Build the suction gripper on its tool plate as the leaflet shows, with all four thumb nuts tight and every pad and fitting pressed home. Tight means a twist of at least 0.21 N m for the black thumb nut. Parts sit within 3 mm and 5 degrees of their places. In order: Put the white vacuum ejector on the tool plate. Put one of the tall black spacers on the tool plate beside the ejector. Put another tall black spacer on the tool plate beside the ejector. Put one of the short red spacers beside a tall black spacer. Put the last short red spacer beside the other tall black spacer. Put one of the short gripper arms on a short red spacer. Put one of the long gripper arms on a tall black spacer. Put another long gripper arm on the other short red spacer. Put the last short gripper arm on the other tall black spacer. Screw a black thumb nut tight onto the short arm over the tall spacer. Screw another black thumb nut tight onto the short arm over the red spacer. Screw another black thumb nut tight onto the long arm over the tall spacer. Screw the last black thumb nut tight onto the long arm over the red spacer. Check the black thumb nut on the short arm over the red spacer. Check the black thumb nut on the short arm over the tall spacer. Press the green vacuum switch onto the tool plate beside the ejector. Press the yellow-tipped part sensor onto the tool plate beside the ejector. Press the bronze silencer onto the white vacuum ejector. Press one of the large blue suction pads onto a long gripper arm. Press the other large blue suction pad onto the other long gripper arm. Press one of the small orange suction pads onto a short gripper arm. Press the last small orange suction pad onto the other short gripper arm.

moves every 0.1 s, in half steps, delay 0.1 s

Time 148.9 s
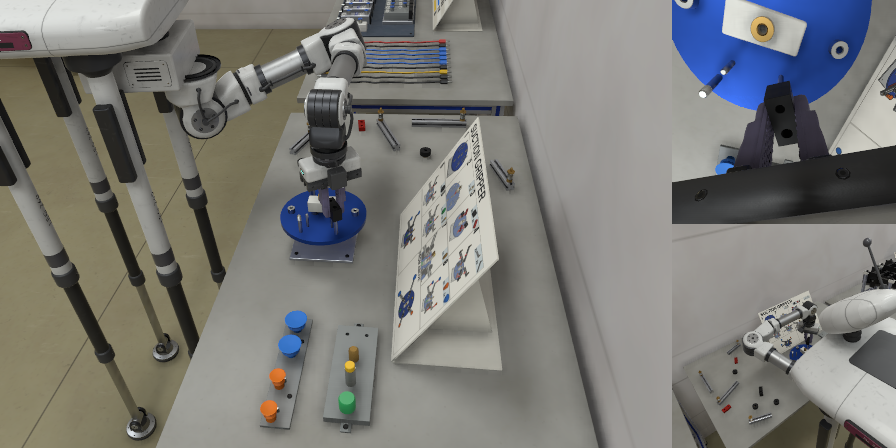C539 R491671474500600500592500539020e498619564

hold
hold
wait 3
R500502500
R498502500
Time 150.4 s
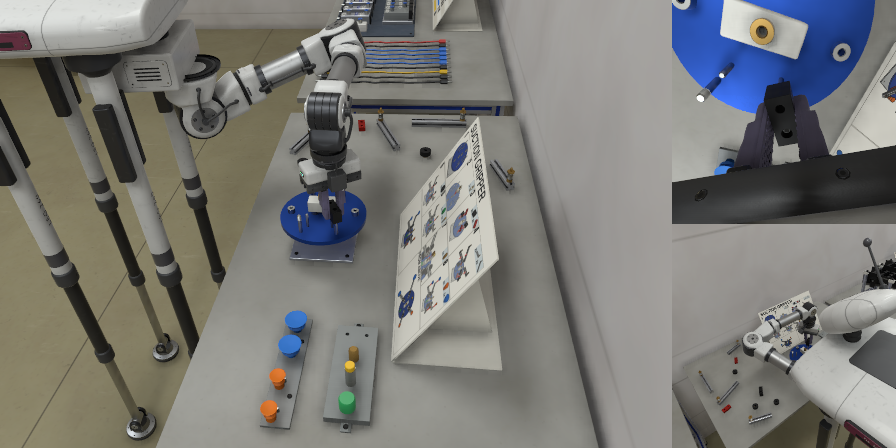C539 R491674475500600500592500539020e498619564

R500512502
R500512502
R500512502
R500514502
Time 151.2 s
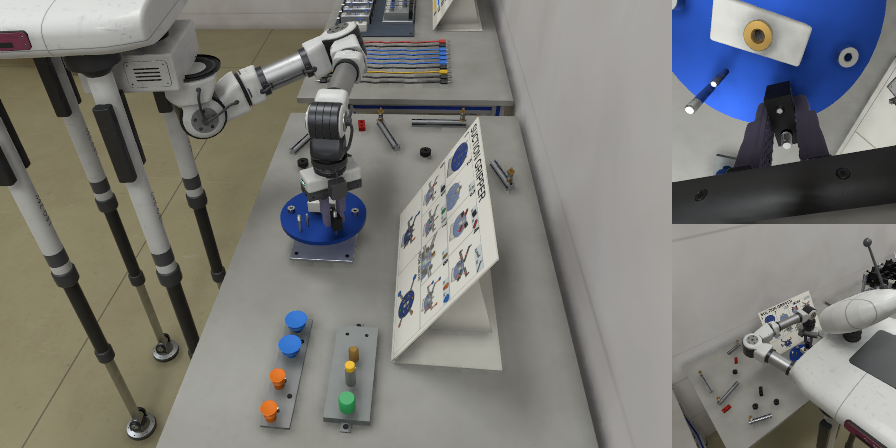C539 R491679475500600500592500539020e499621565

R498512500
R498510500
R498510500
R500508500
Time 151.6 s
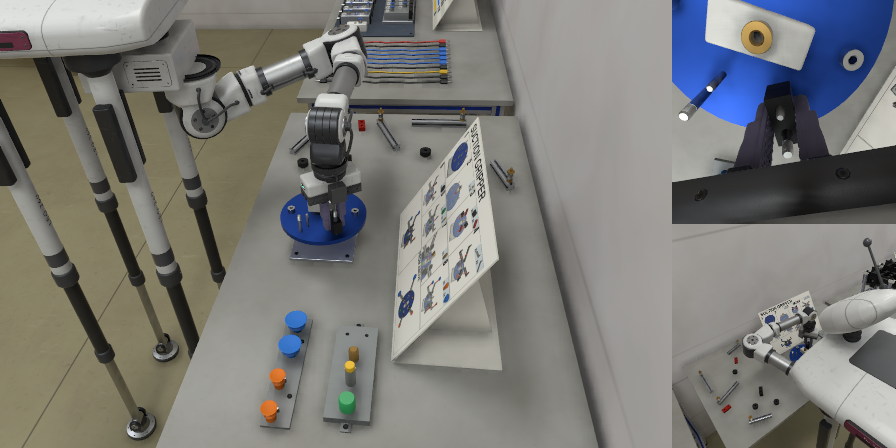C539 R491681474500600500592500539020e499623564

R500506500
R500504500
R500504500
R500506500
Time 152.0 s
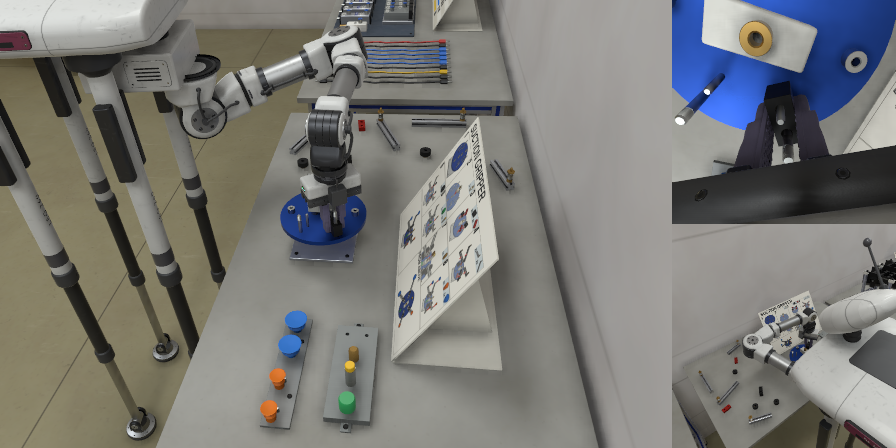C539 R491682474500600500592500539020e499623564

hold
R500504500
hold
R500506500
hold
hold
R500500500
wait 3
R500500500500500500518
hold
hold
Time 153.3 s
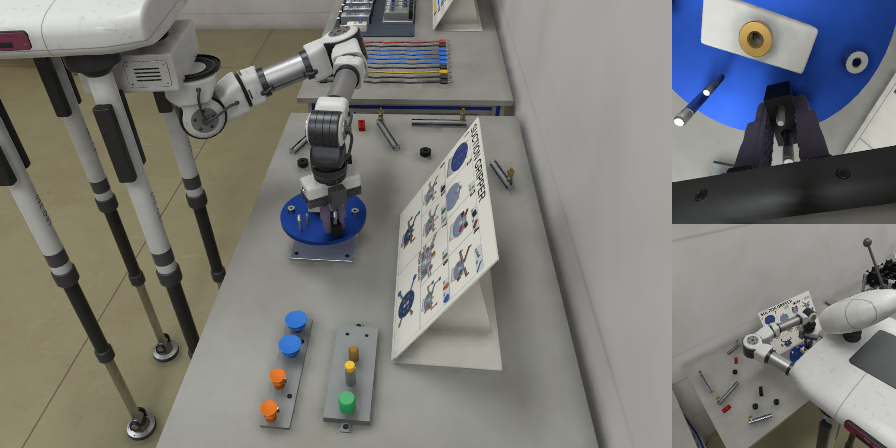C539 R490682474500600500592500539020e499623564

hold
hold
hold
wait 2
R500482500
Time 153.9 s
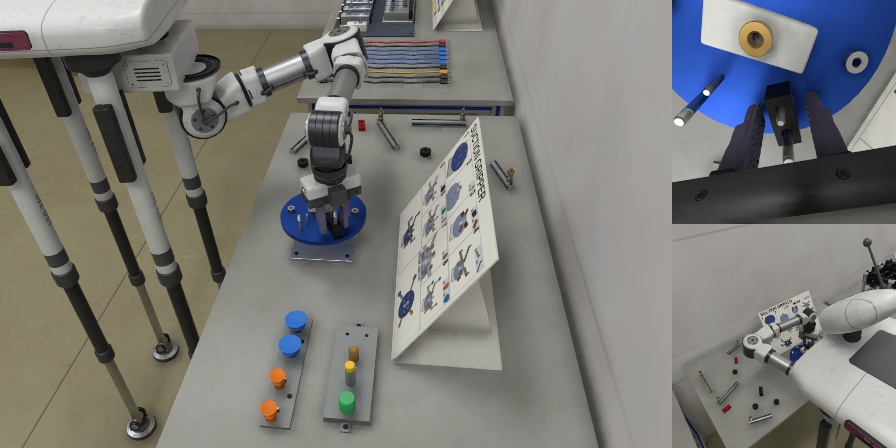C539 R490682474500600500592500539038e499623564

R498460499
R496432499
R494414501
R500412523500498500500
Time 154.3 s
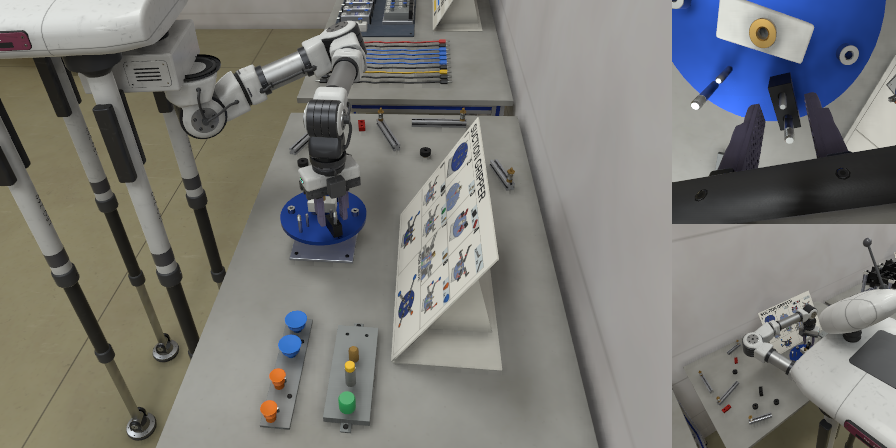C539 R490675474500600500592500539038e498619564

R506426548500494500500
R509458574500488502500
R506488589500484502500
R505504600500484500500
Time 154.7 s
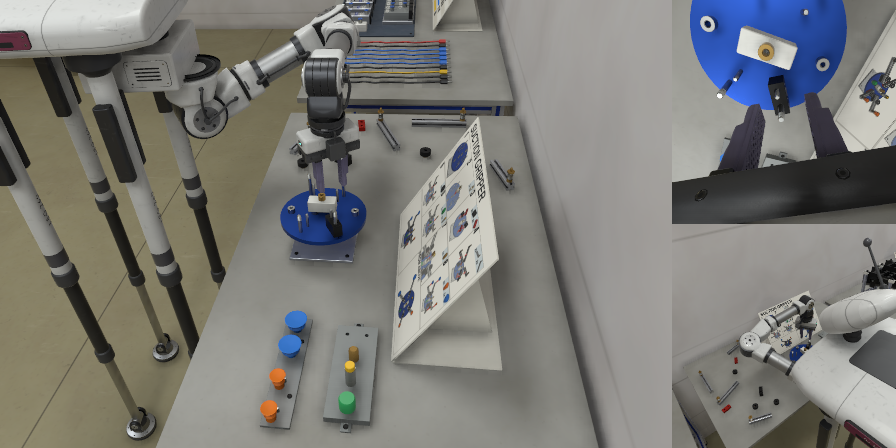C539 R491660485500600500590500544038e491614578

R504506604500484500500e451526597
R504504606500484500500
R504506604502484501500
R504508604502484501500
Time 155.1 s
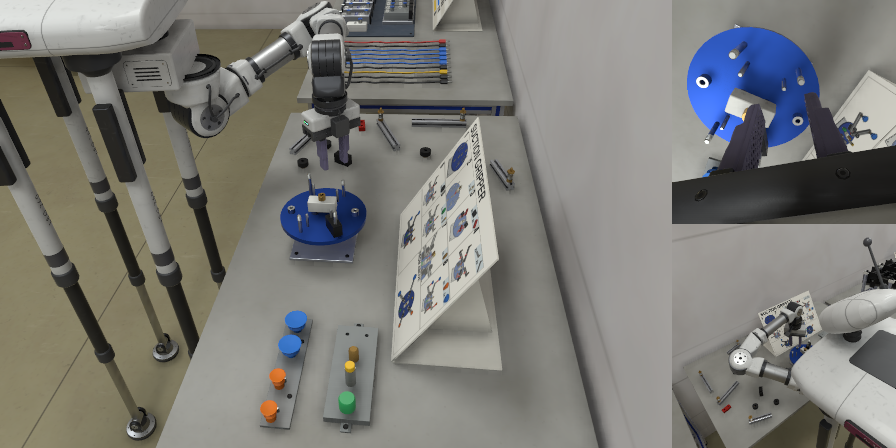C539 R492661504500600499585500553038e483618593

R505510602500484500500e409500581
R506510604500484500500
R504506604502484500500
R505502602502484500500e403500558
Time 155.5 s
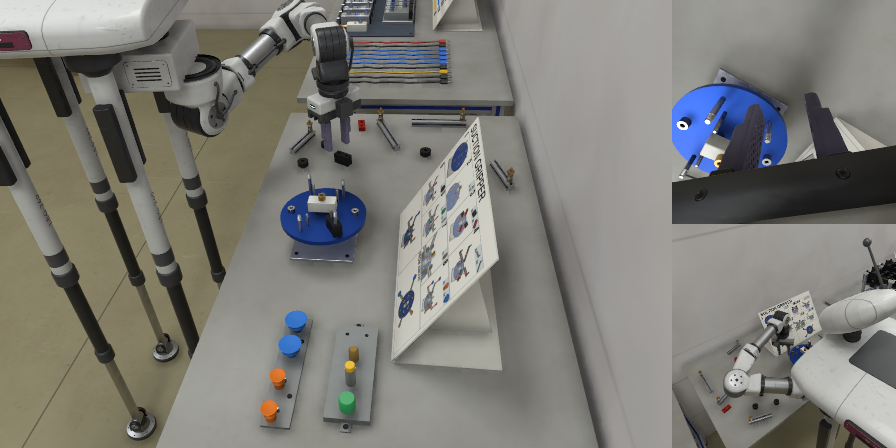C539 R493663526500600499578500563038e465621611

R506504604500484502500e394484548
R504508606500484502500
R506518606500484500500
R506532597502484500500e410506527
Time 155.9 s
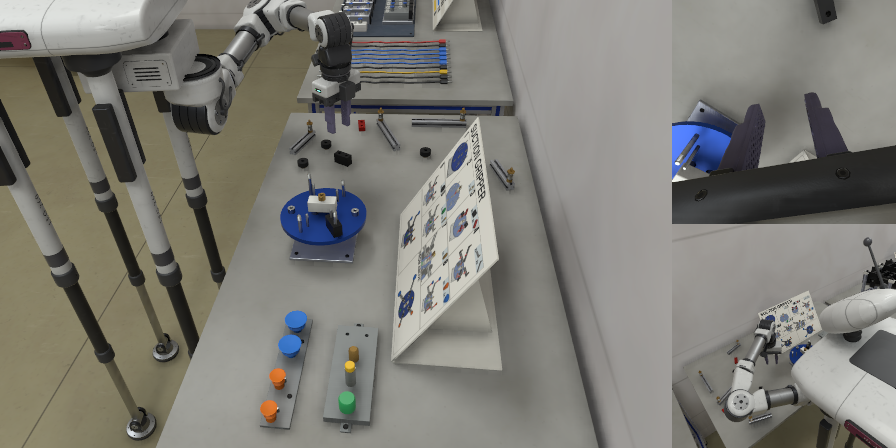C539 R494664550499600499569501572038e440623623

R501548586502486500500e418500519
R497564569502490500500
R497578552500492500500
R500582533
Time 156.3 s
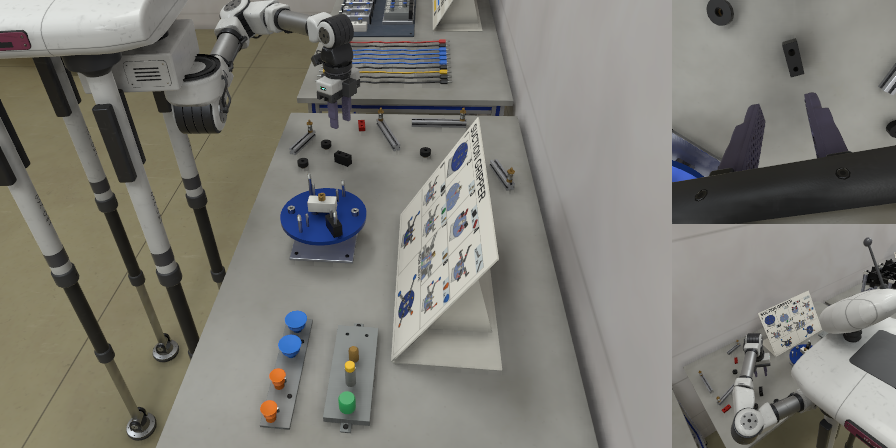C539 R494673565500600500563500578038e429625626

R502572514
R502552500
R503534495
R503518497
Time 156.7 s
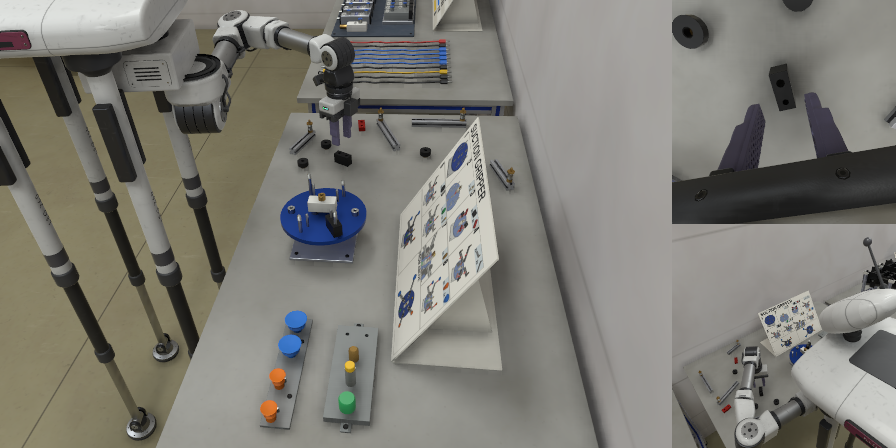C539 R494688569499600500561501579038e426632628

hold
R500500500
hold
R500500500
R500508500
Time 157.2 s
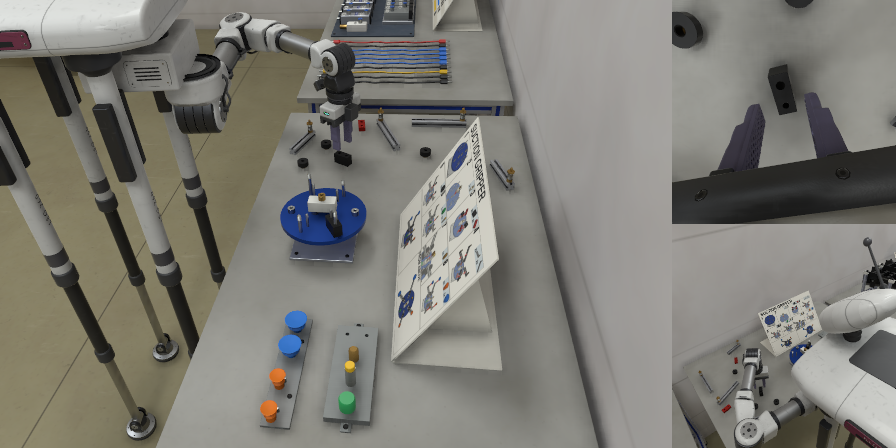C539 R495690569500600500561500579038e426633628

R500518500500498500500
R500530500
R500540500
R500542500
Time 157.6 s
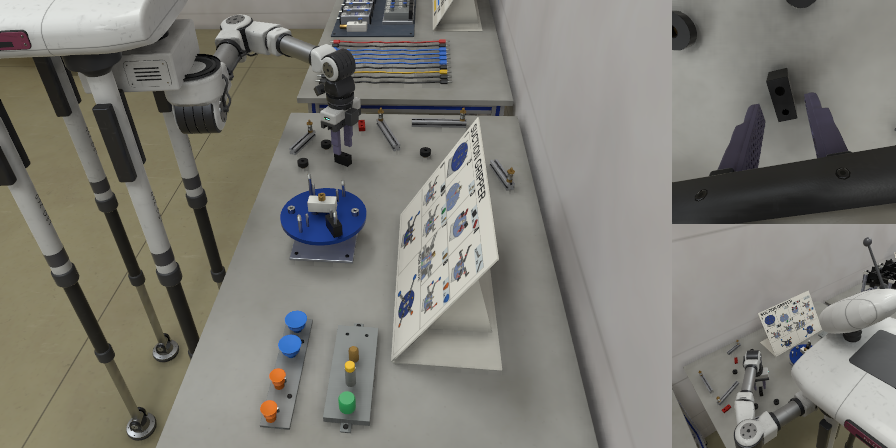C539 R495696569499600500561500580038e427636628

R498536500
R498524500
R498516499
R500508498
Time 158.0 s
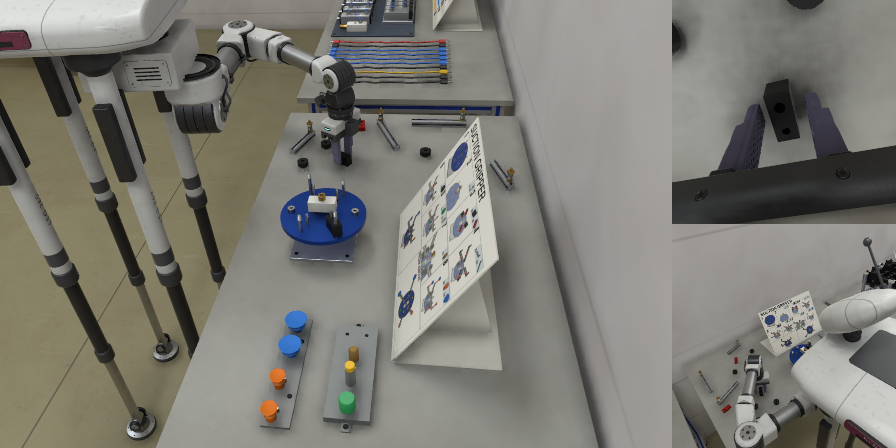C539 R495701569500600500561500580038e427638629

hold
hold
R500500500500498500462
hold
R500500500500500500500
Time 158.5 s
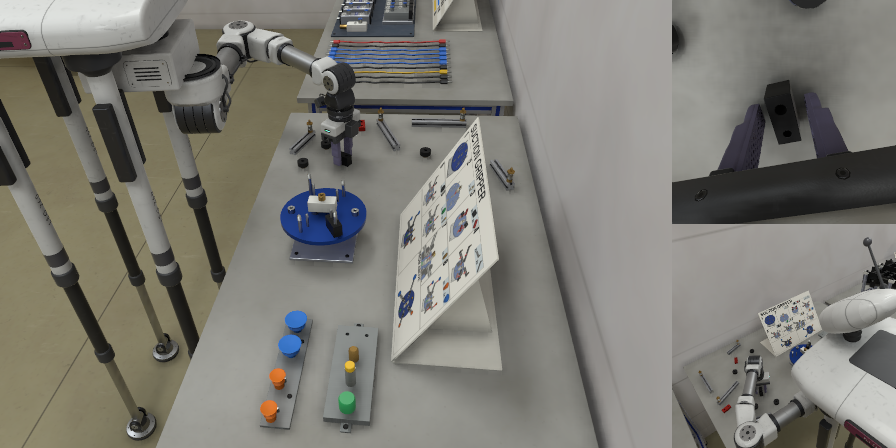C539 R494702569500600500560500580038e427639629

hold
hold
hold
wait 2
R498478500
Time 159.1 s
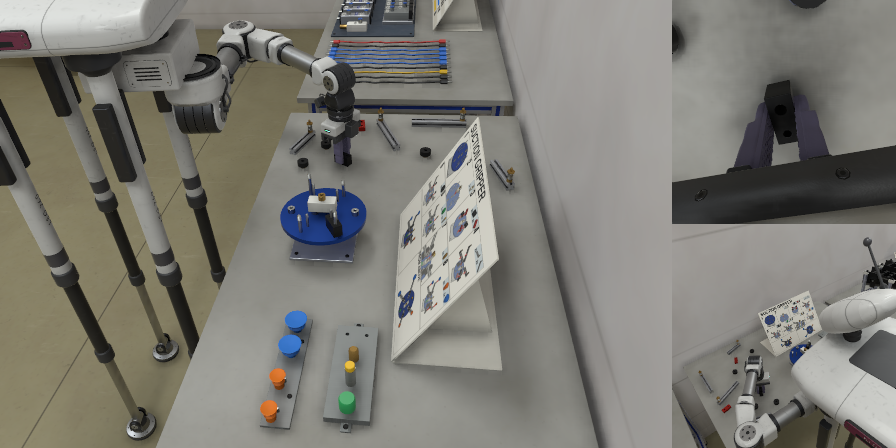C539 R494702569500600500560500580020e427639629

R497454497
R497426488500502500500
R496414474500506500500
R492420451500514500500
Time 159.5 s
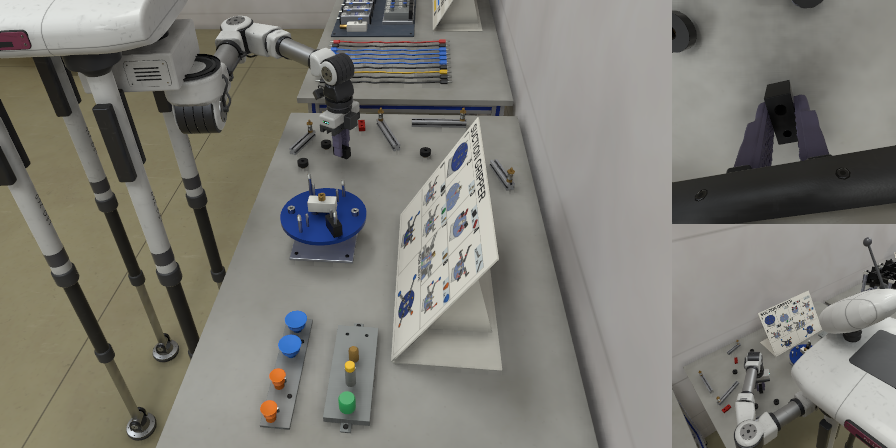C539 R494693568500600500561500579020e427634628

R484434430500520500500
R478442415500524502500
R477444409500524502500
R478444406498524500500
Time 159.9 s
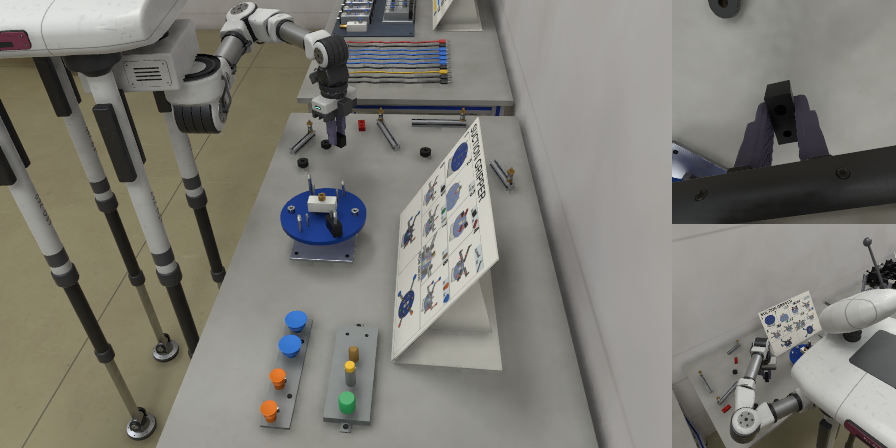C539 R490677553500600501572500569020e439623624

R479444408498524500500
R475442411498524500500
R474440414500522500500
R473446412500522500500
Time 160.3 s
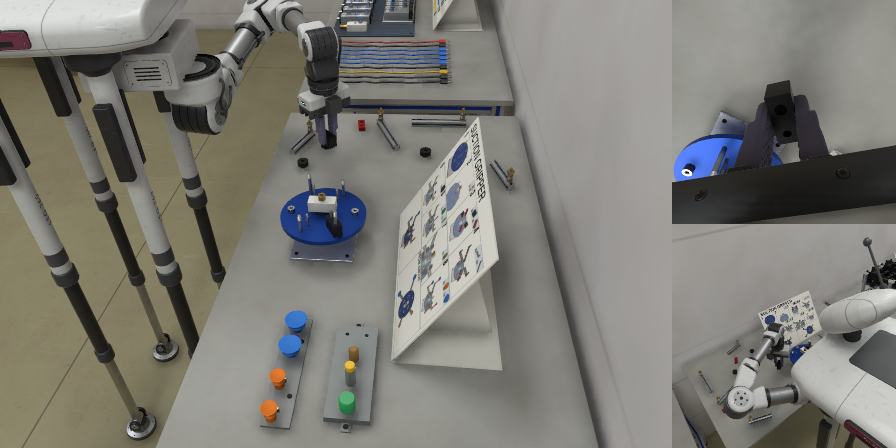C539 R486667536500600500581500558020e449616618

R476454405498522500500
R480472398498520500500e594480424
R484490397499518502500e605498418
R486514415499514502500e589514428
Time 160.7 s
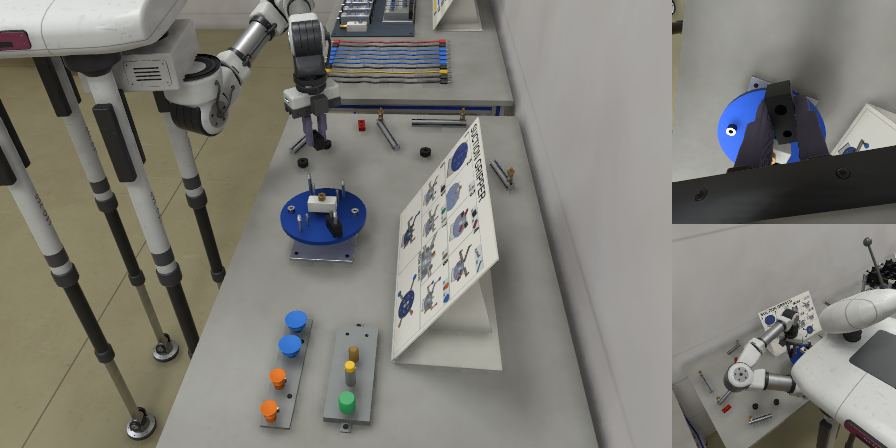C539 R481657517500600500589500545020e465608605

R487528441500508500500e569532447
R491534471
R498532490
R500526500
